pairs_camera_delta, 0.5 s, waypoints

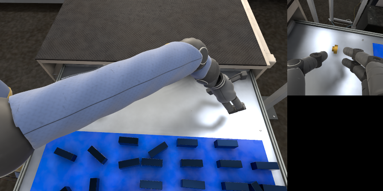R 363 14 670, 68 33 66, 7 86 -50, 36, tips 0 -30 176, 15 29 178, -15 28 178. Base. Camera 670, -3 -50 -86

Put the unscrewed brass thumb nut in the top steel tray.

position x=+10 y=+5 z=+10 rotation rx=+0.2 ry=+1.1 rz=+1.9 grip=-5 thumb thumb_x=+0 thumb_y=+4 thumb_z=-1 index index_x=+0 index_y=-4 index_z=+0 middle middle_x=+0 middle_y=-3 middle_z=-1 | base forward=+0 left=+0 turn_left=+0.0
